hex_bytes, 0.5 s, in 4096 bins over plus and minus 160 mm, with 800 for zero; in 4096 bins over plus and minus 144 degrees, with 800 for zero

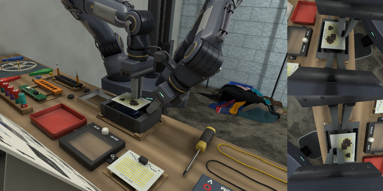R -10 274 583, 0 100 -1, -61 -1 -79, 11. L 41 291 518, -46 82 35, 62 0 79, 11. Base. Camera 1163, 2 43 90, 100 -5 0

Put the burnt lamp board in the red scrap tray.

7B485D786800800800FFF82C7EB71C800800800E6B800800800
